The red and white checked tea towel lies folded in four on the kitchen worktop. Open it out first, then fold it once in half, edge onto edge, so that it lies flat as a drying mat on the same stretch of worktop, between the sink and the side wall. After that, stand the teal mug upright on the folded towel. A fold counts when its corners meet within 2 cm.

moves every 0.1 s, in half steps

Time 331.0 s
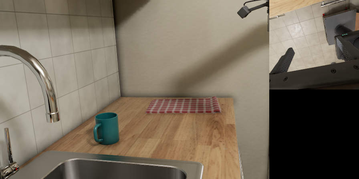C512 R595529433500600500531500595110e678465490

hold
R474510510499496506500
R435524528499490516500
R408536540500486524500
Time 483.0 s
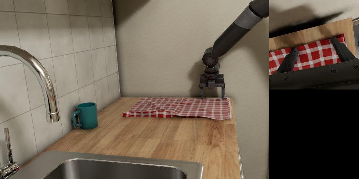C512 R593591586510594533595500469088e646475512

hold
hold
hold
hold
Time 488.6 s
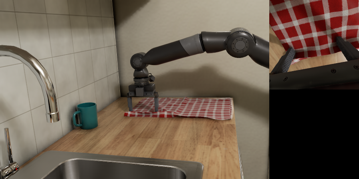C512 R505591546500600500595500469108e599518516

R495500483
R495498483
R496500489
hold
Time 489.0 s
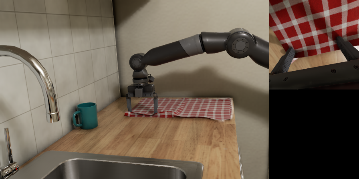C512 R504591543500600500595500469108e599519514

hold
R499498494
R498498489
R496498485
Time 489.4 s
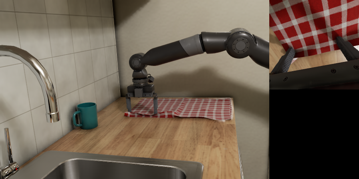C512 R504591542500600500595500469108e599519514

R496498487
R494500485
R496500487
hold
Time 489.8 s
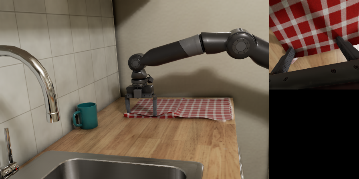C512 R503591539500600500595500469108e598519512

R500498498
hold
hold
hold
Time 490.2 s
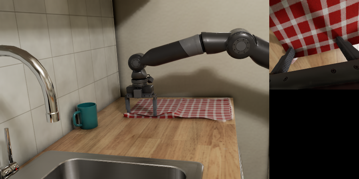C512 R503591538500600500595500469108e598519512

R500484498
R501468494
R504452490
R508452491
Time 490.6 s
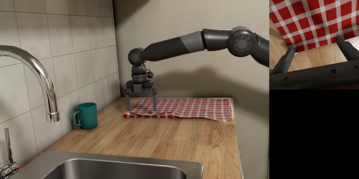C512 R503585537500600500595500469108e599517512

R507466493
hold
hold
hold
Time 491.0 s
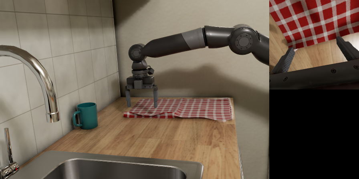C512 R504581537500600500595500469108e601515511

hold
R487510504500500500482
R475520506500500500464
R468526507
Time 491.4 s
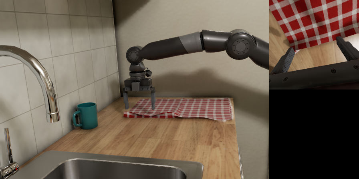C512 R500583537500600500595500469108e598520512

R468522507500500500462
R477522502
R487520494
R492518489
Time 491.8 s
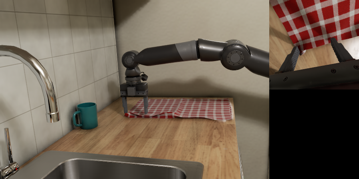C512 R496588537500600500595500469077e594529514

R494520487
R497518491
R499516494
hold
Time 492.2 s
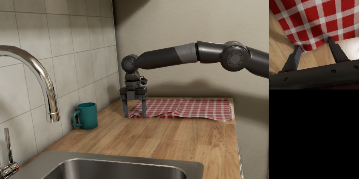C512 R496591535500600500595500469070e593530513

R500500498
R506478499
R515456496500502500500
R542454491500506502500
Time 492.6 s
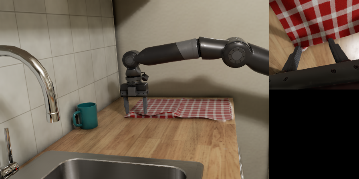C512 R497587535500600500595500469070e594527512

R569472485500508500503
R592480481500510500500e577374476
R605486479500512500505
R611486478500512500500
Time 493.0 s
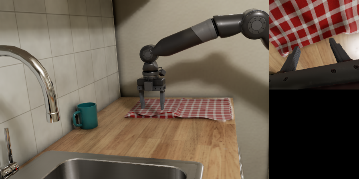C512 R518582531499600500592501461075e610502507

R609492477500512498500
R603500478498508498500
R597510477498504498500
R570512483
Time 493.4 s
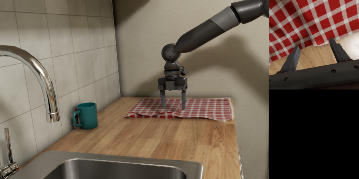C512 R539583526499600500590500456075e626486503

R532506493
hold
R500500500
hold
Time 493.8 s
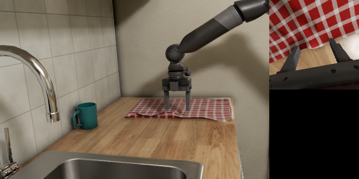C512 R541583526500600500590500456075e629484502

R500508498
R499524496
R497532491
R496530489
